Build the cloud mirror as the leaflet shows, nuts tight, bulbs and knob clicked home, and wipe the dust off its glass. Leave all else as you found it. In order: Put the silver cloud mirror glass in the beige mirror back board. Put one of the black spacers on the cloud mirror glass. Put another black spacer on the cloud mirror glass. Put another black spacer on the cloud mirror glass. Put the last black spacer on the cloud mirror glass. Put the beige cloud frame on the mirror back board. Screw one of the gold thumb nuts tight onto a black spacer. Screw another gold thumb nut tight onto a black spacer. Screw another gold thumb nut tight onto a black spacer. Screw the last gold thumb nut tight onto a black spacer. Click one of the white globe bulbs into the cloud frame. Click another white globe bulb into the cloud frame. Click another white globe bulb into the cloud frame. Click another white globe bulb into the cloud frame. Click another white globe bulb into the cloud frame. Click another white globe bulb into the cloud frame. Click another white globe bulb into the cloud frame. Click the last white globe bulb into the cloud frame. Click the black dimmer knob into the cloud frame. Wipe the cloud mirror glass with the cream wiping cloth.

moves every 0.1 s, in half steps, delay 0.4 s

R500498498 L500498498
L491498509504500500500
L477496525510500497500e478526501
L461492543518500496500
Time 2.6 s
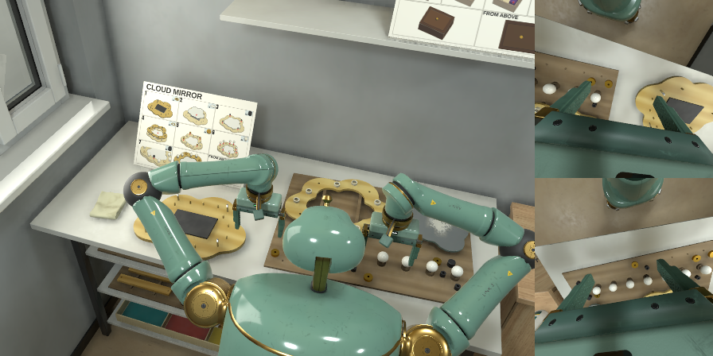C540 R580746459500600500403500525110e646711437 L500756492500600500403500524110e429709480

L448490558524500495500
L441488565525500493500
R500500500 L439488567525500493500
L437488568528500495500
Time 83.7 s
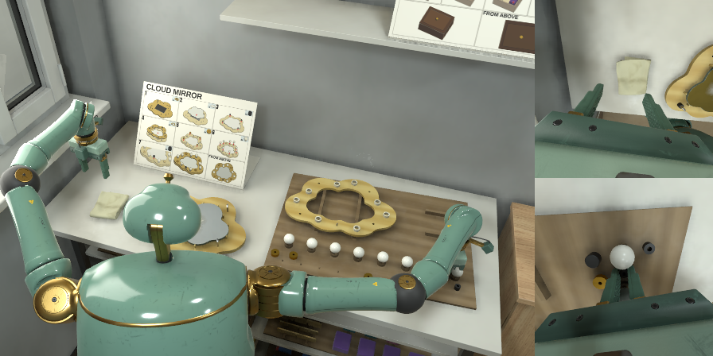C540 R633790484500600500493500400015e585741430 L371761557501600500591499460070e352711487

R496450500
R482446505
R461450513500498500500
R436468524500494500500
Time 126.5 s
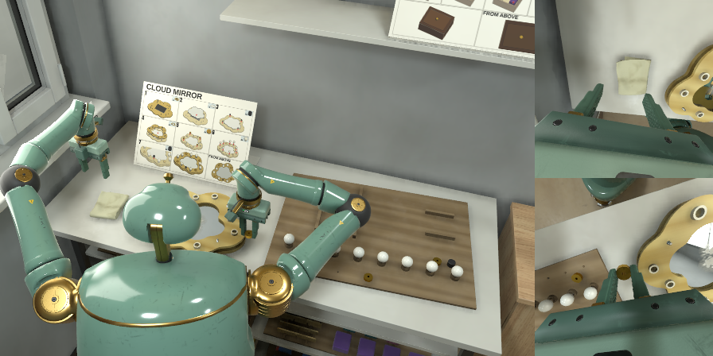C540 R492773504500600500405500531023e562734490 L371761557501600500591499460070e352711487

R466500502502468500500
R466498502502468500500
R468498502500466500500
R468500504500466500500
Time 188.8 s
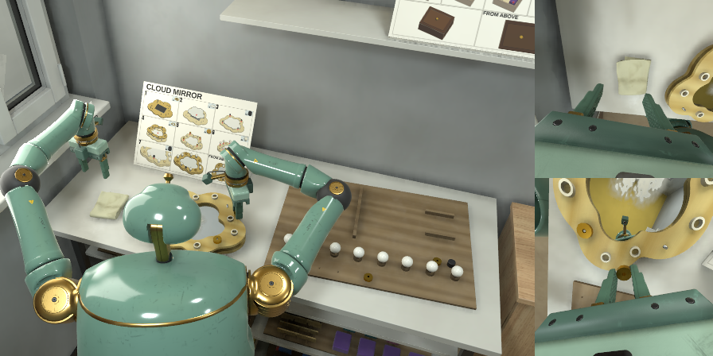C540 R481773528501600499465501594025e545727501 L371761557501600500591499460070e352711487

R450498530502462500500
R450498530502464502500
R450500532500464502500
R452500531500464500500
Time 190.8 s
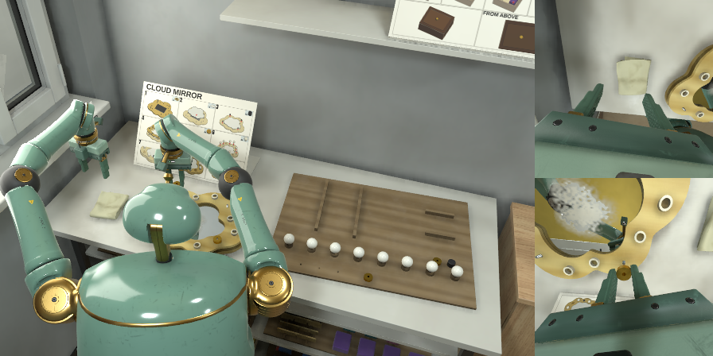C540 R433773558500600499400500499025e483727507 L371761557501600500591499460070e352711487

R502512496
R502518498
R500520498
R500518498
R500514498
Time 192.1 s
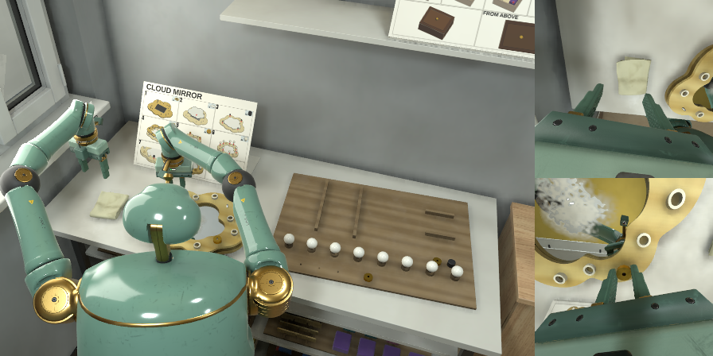C540 R433782558500600500400500499025e486730509 L371761557501600500591499460070e352711487

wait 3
R500504498500520500500
R500504498500546500500
R500504498500572500500
R502504498500590500500
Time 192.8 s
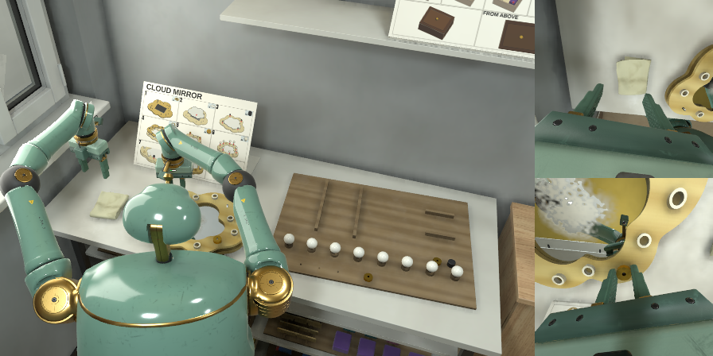C540 R433782558500600500400500499025e486731509 L371761557501600500591499460070e352711487

R502504498500600500500
R502504498500602500500
R502504498500602500500
R502504498500602500500
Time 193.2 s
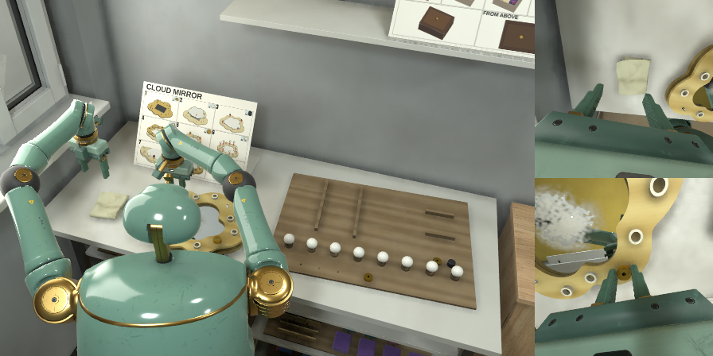C540 R433782558500600500405500530025e486731509 L371761557501600500591499460070e352711487

R502504498500602500500e500514504
R502504498500604500500
R502504498500604500500
R502504498500602500500
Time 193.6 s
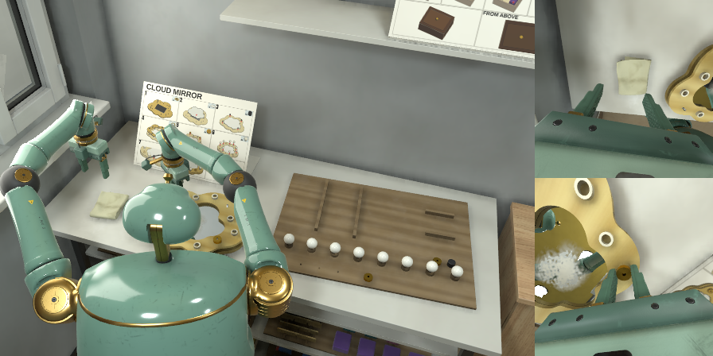C540 R433782558500600500452500587025e487731509 L371761557501600500592499460070e352711487

R502504498500602498500
R502504496500602498500
R502504496500602500500
R502504496500602500500
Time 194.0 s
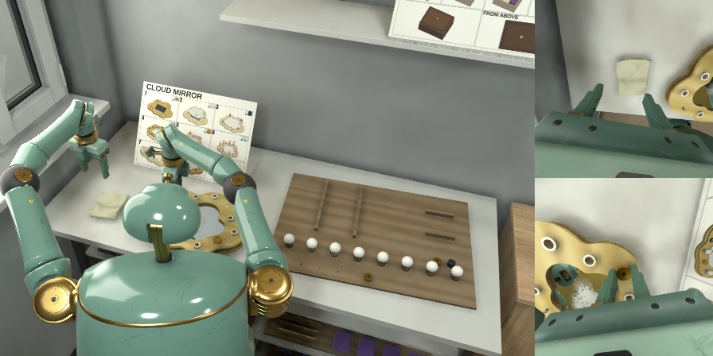C540 R433782558500600500526500596025e487733510 L371761557501600500592499460070e352711487

R502504496498602500500
R502504496498602500500
R502504496498602500500
R502504496498602500500e500516504
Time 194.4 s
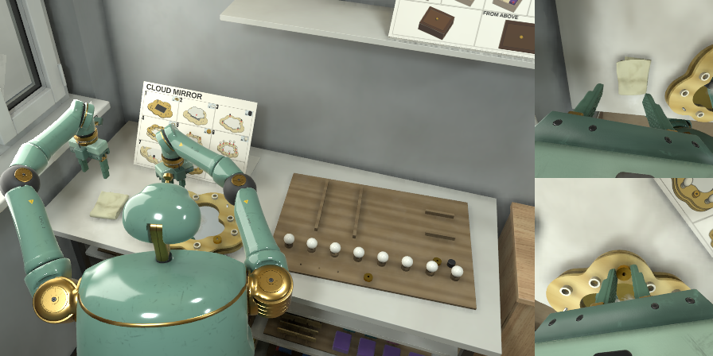C540 R433782559500600501586500551025e487734510 L371761557501600500591499460070e352711487

R500504496500602500500
R500504496500604500500
R500504496498602500500
R500504496498602500500
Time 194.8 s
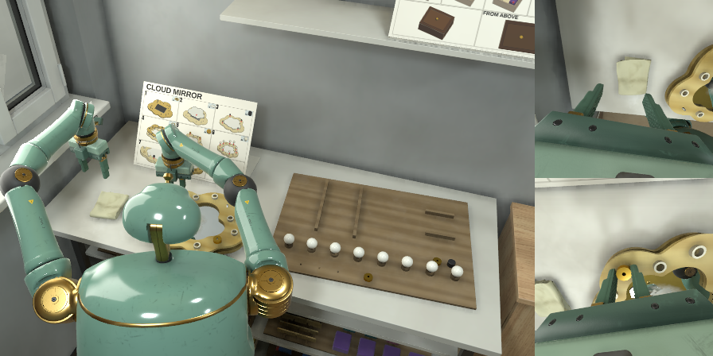C540 R433782559500600500597500478025e487735510 L371761557501600500591499460070e352711487

R500504496500602500500
R500504496500602500500
R500504498500602500500
R500504498500602500500
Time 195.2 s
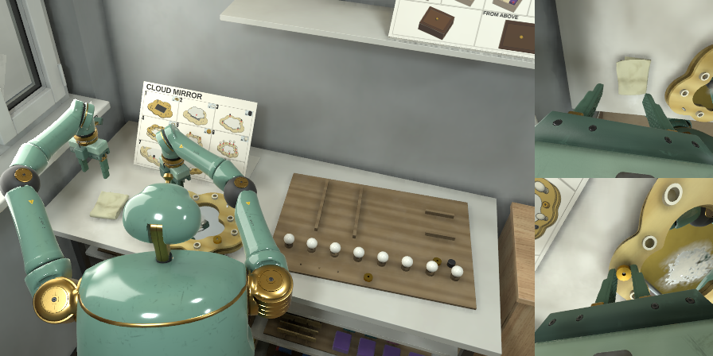C540 R433782559500600500554500416025e487737510 L371761557501600500591499460070e352711487

R500504498500602500500
R500504498500598500500
R500504498500580500500
R500502498500558500500
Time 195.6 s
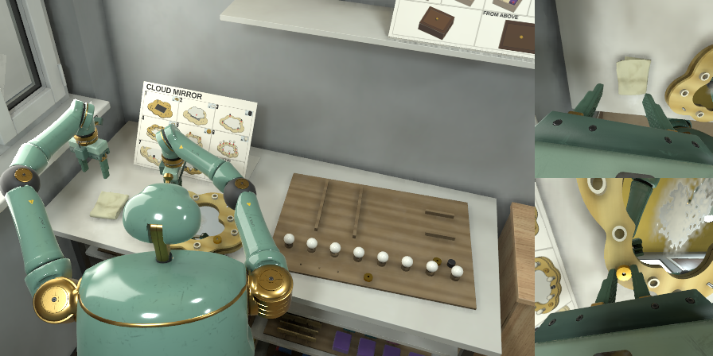C540 R434782558501600500480500402025e486739511 L371761557501600500591499460070e352711487

R500502498500534500500
hold
hold
hold
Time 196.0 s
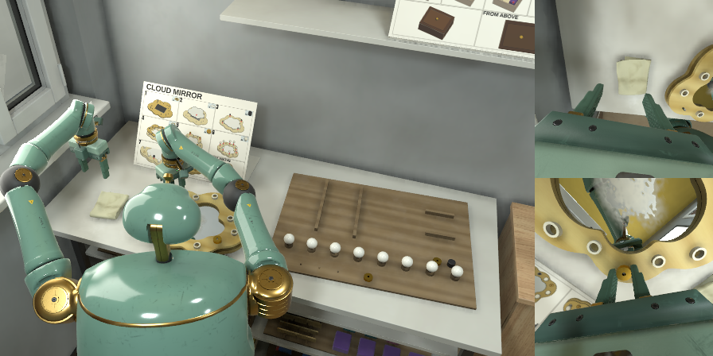C540 R433782558501600500422500437025e486741511 L371761557501600500591499460070e352711487

hold
R500502498500500500515
R500502498500500500508
hold
hold
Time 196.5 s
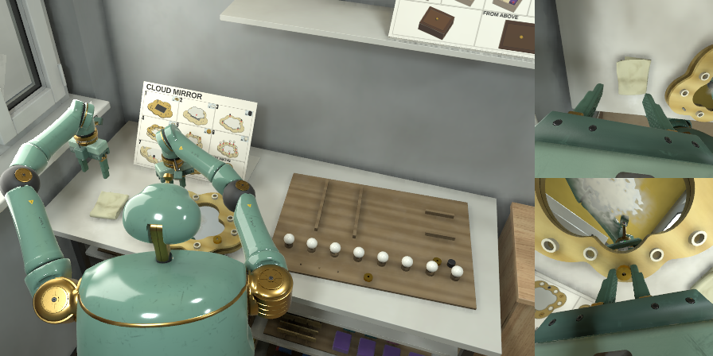C540 R433782558501600500414500449025e486741511 L371761557501600500591499460070e352711487

R500496498500488500500
R500498498500468500500
R500498500500442500500
R502498500500418500500
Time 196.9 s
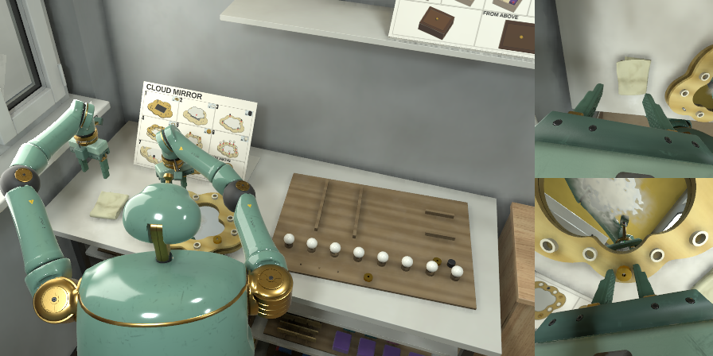C540 R433783558501600500414500449033e486741511 L371761557501600500591499460070e352711487

R500498498500402502500
R500498498500398500500
R500498500500398500500
R500498500500398500500
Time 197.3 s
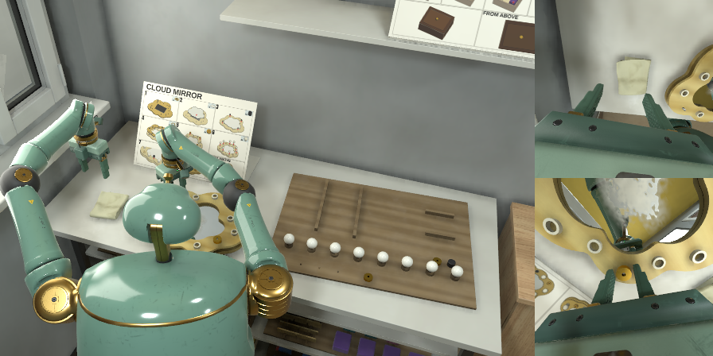C540 R433783558501600500435500424033e486740511 L371761557501600500591499460070e352711487

R502498498500398500500
R502498498500398500500
R500498500500398500500
R500500498500398500500
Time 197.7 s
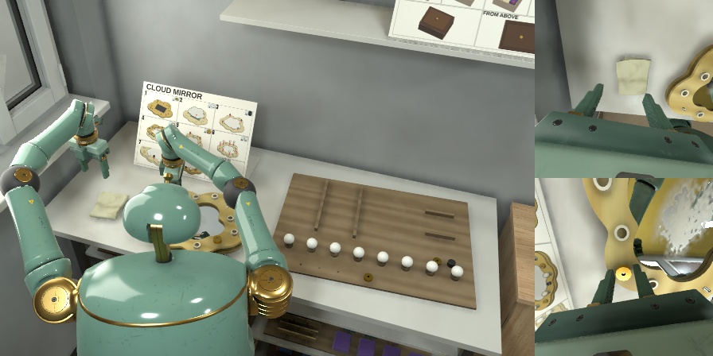C540 R433783558500600500507500400033e486738511 L371761557501600500591499460070e352711487

R500500498500398500500
R502498500500398500500
R500498500500398500500
R500498498498398500500
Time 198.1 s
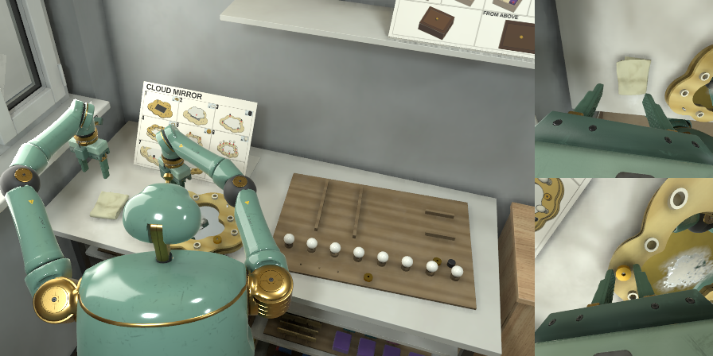C540 R433783558501600500575499434033e487736510 L371761557501600500591499460070e352711487

R500498498498398500500
R500498498500398502500
R500498498500398502500
R502498500500398500500
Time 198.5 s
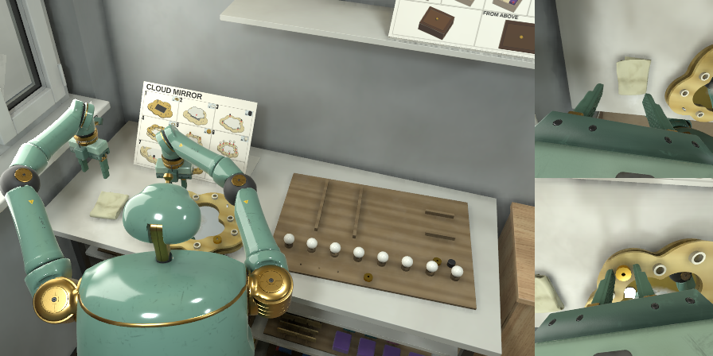C540 R433783558501600500599499515033e486734510 L371761557501600500591499460070e352711487

R500498500500398500500e500502500
R500498498500398500500
R500500498500398500500
R500498498500398500500
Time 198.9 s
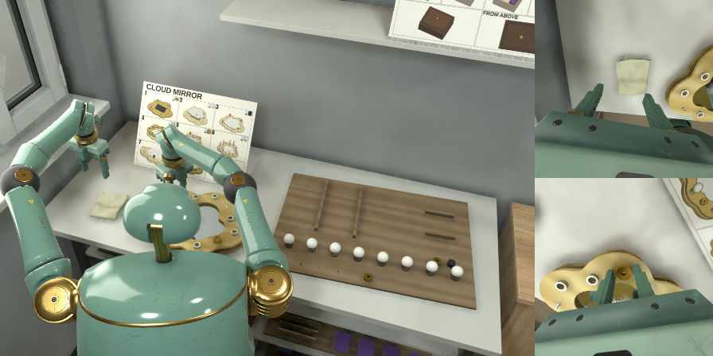C540 R433783558500600500567500574033e487733510 L371761557501600500591499460070e352711487

R500496498500398500500
R502498500500398500500
R500500500498398500500
R500498498498398500500
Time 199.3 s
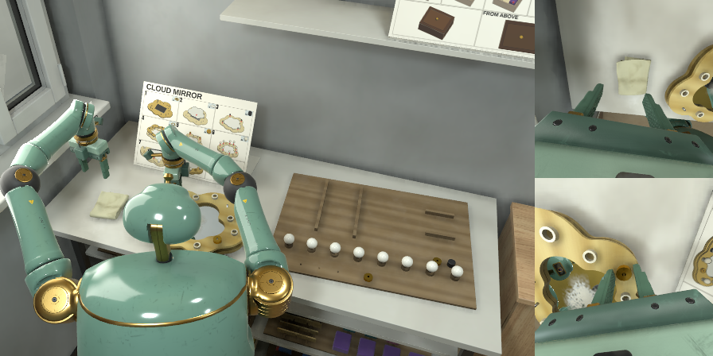C540 R433783558501600500496500600033e487732510 L371761557501600500591499460070e352711487

R500498498500398500500
R500498498500398500500
R502498500500410500500
R500498498500430500500
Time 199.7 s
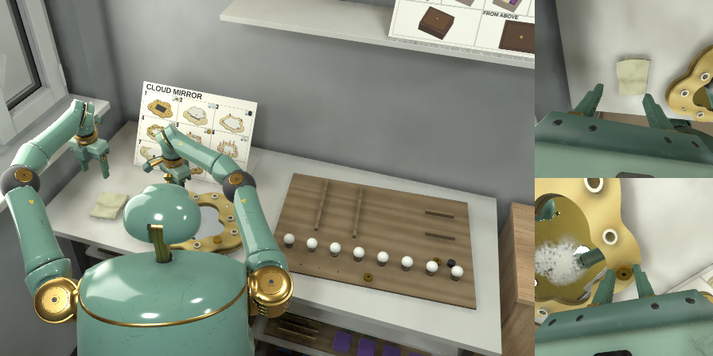C540 R433783558501600500427501568033e486731509 L371761557501600500591499460070e352711487

R500498498500456500500
R500498498500482500500
hold
hold
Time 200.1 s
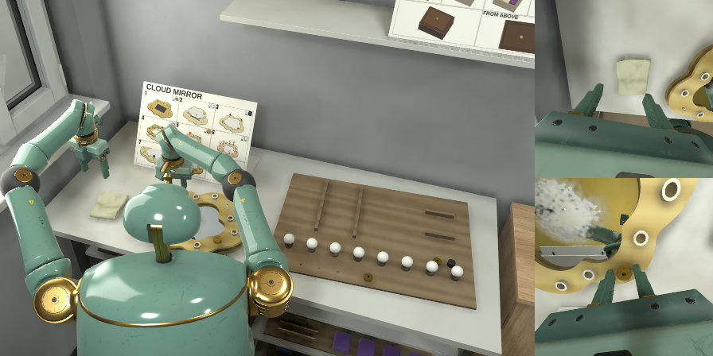C540 R433783558500600500400500504033e486730509 L371761557501600500591499460070e352711487

R502500500500500500495
hold
R500498498
hold
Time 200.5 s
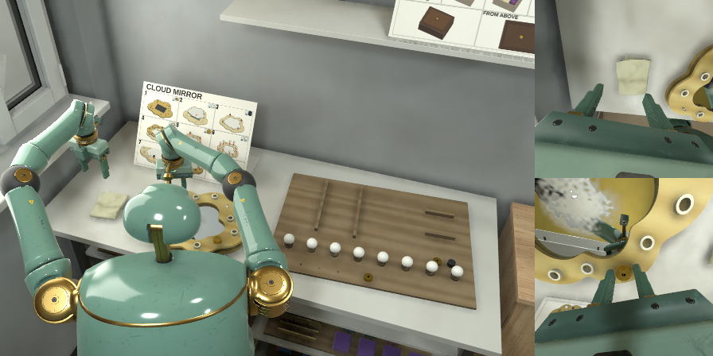C540 R433783558500600500400500490033e486730509 L371761557501600500591499460070e352711487

R500498498500500500472
hold
hold
hold
hold
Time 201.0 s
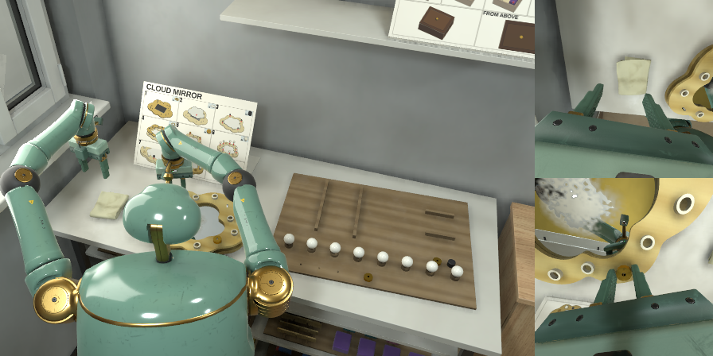C540 R433783558500600500401500490028e486730509 L371761557501600500591499460070e352711487

hold
R500498498500512500500
R500498498500534500500
R500498498500560500500
R500498498500584500500
R502498498500598500500
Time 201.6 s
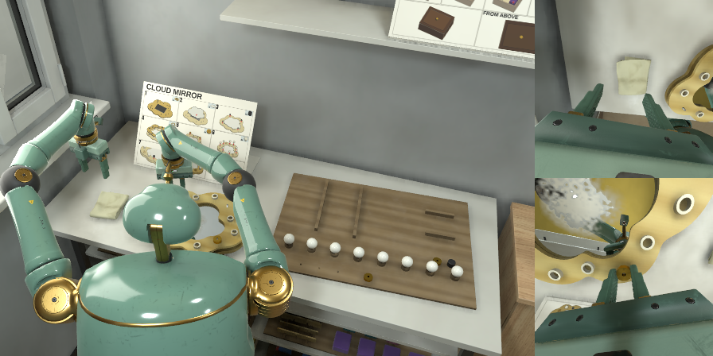C540 R433783558500600500400500491023e486730509 L371761557501600500591499460070e352711487

R502498498500602500500
R502498498500604500500
R502500498500604500500e500512502
R502500498500604500500
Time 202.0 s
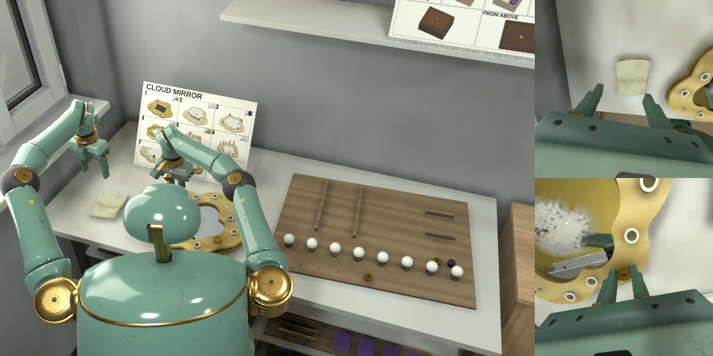C540 R433783558500600500409500541023e486730509 L371761557501600500591499460070e352711487

R502500498500604500500
R502500498500604500500
R502498498500604498500
R502500498500604498500
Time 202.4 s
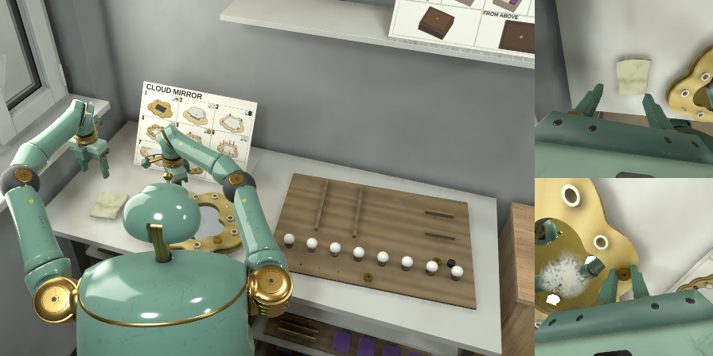C540 R433783558500600500475500597023e486732509 L371760557501600500592499460070e352710487

R502500498500604500500
R502500498500604500500
R502500498500604500500
R502500498500604500500
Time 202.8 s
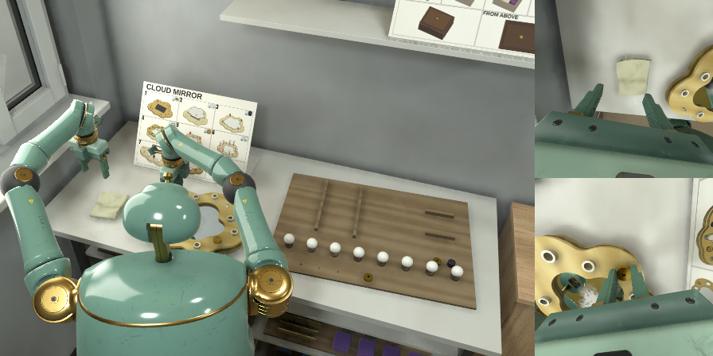C540 R433783558500600500542500591023e486733509 L371761557501600500592499460070e352711487

R502500498500604498500
R502500496500604498500e502512504
R500500496500604500500
R500500496500604500500
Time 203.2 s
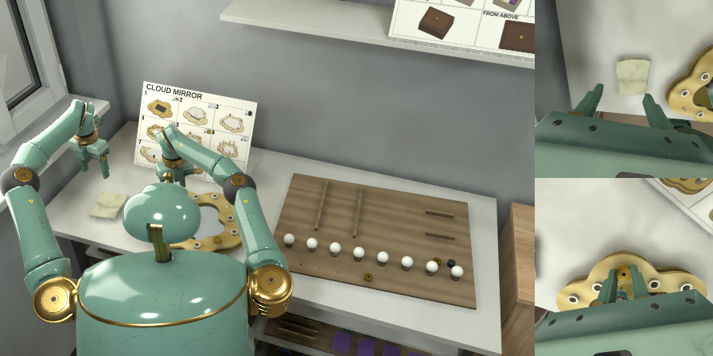C540 R433783559500600500594500534023e487734510 L371761557501600500591499460070e352710487

R502500496500604500500
R502500496500604500500
R500500496500604500500
R500500496500604500500
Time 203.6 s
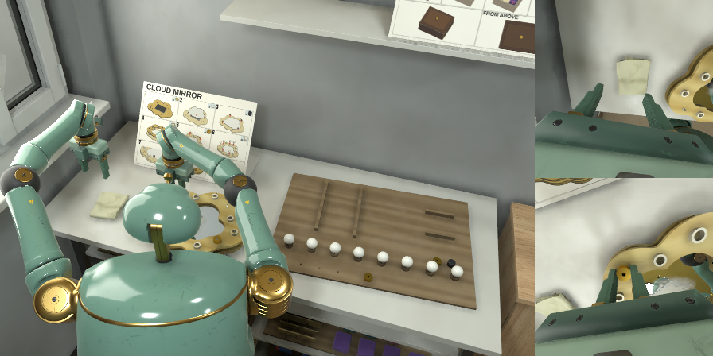C540 R433783559500600500590500457023e487736510 L371761557501600500591499460070e352711487

R500500496500604500500
R500500498500604500500
R500500498500604500500
R500500498500602500500
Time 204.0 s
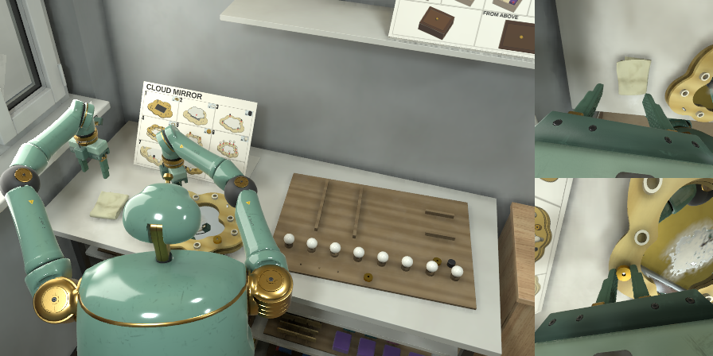C540 R433783559500600500532500405023e487737511 L371761557501600500591499460070e352711487

R500500498500604500500
R500500498500592500500e496516500
R500500498500570500500
R500500498500546500500
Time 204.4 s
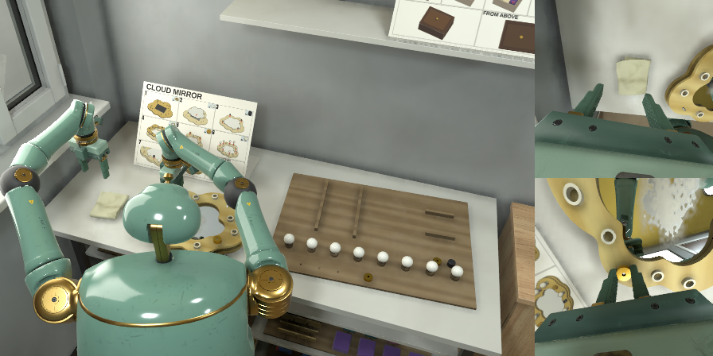C540 R434783558500600500455500411023e487738511 L371761557501600500591499460070e352711487

hold
R500500498500504500500
hold
hold
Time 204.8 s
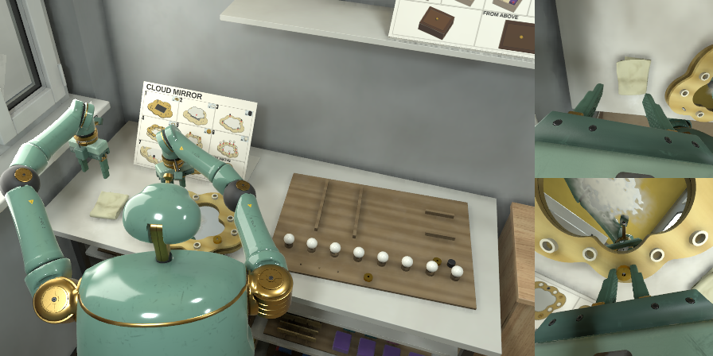C540 R433783558500600500411500455023e486741511 L371761557501600500591499460070e352711487

hold
R500500498500498500515
R500500498500498500510
hold
R500498500500500500500
R500498500500488500500
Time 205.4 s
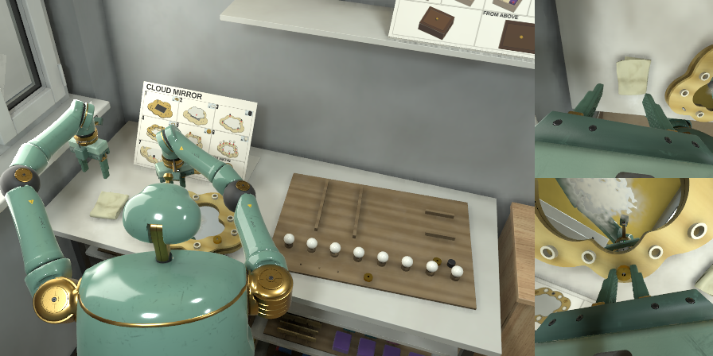C540 R433783558500600500410500457023e486741511 L371761557501600500591499460070e352711487

R500498498500468500500
R500498498500442500500
R502498498500416500500
R502498498500400500500
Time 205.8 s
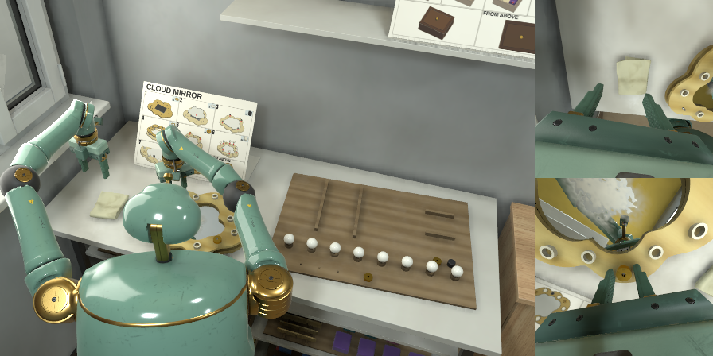C540 R433783558500600500410500456033e486741511 L371761557501600500591499460070e352711487

R500498498500396500500
R500498500500396500500
R500498500500396500500
R500498498500396502500
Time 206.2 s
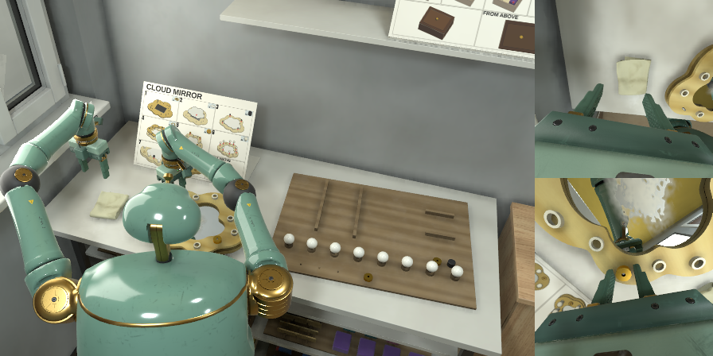C540 R434783558501600500443500418033e486740511 L371761557501600500591499460070e352711487

R500498498500396502500
R502498498500396500500
R500498498500396500500
R500498498500398500500
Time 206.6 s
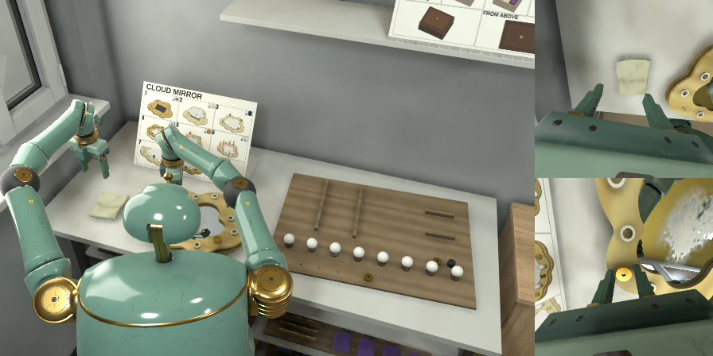C540 R433783558501600500519500402033e486738510 L371761557501600500591499460070e352711487

R500498500500396500500
R500498500500396500500
R500498498500396500500
R502498498500396500500
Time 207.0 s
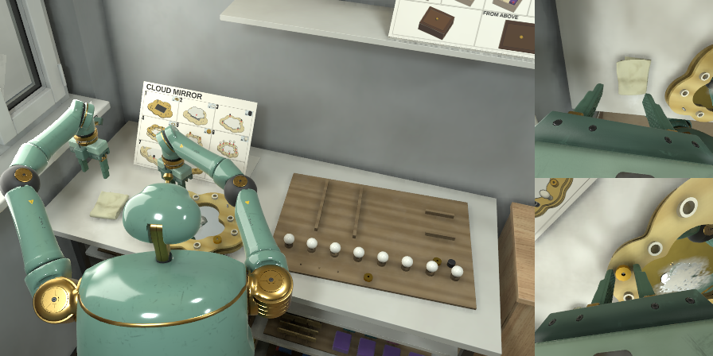C540 R433783558500600500583500444033e487736510 L371761557501600500591499460070e352711487

R502498500500396500500e502500502
R500498500500396500500
R500498498500396500500
R500496498500398500500
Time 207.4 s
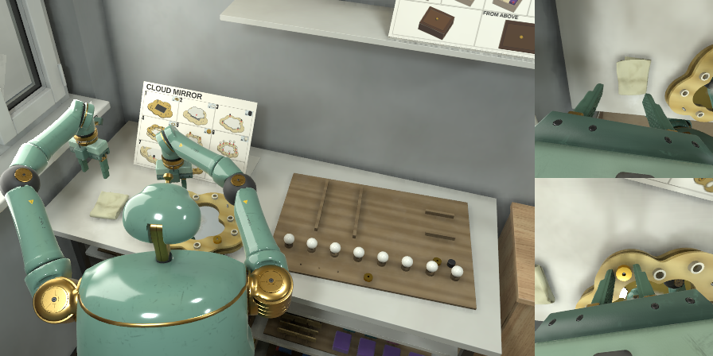C540 R433783558501600500598500520033e487734510 L371761557501600500591499460070e352711487

R500498498498398502500
R500500500498396500500
R500498500500396500500
R500498498500396500500
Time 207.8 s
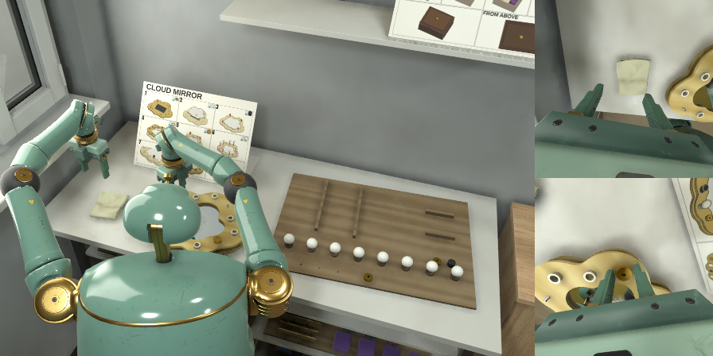C540 R433783558501600500554499584033e487733510 L371761557501600500591499460070e352711487

R502498498500396500500
R502498498500396500500
R500498498500396500500
R500498498498396500500
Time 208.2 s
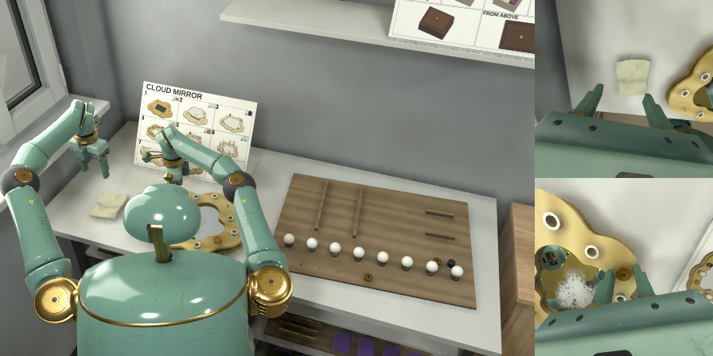C540 R433783558501600500479500598033e486732510 L371761557501600500591499460070e352711487

R500498498498398500500
R500498498500410500500
R500498500500428500500
R500498500500454500500
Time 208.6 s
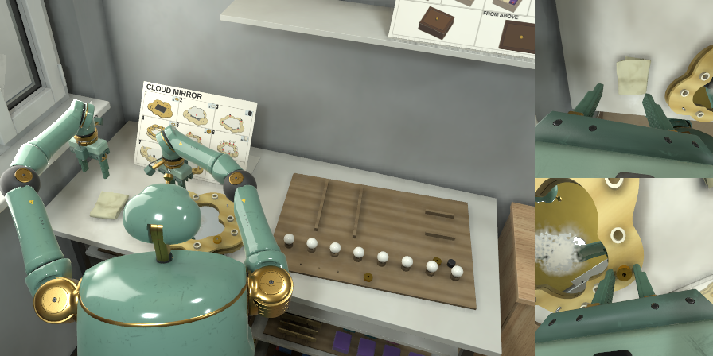C540 R433783558501600500410501545033e486731509 L371761557501600500591499460070e352711487

R500500498500482500500
hold
R502498498500500500500
R500498498500500500495
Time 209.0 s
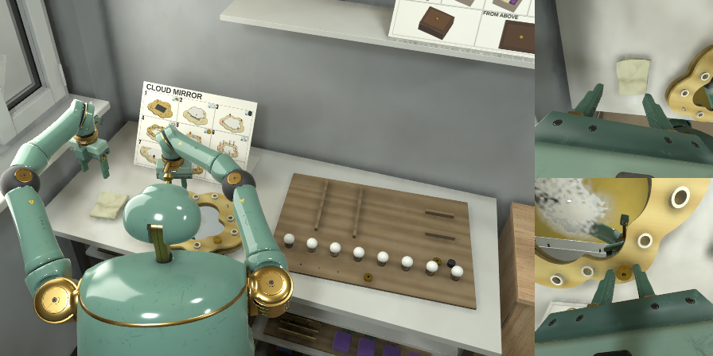C540 R433783558501600500400501494033e486730509 L371761557501600500591499460070e352711487

hold
hold
hold
R500498498500500500472
hold
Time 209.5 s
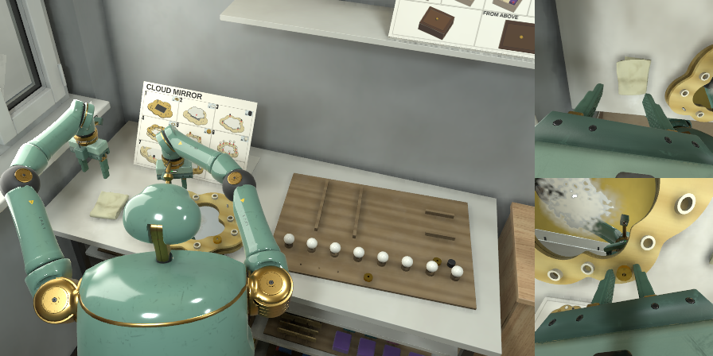C540 R433783558501600500401501490033e486730509 L371761557501600500591499460070e352711487

R500498498
hold
hold
hold
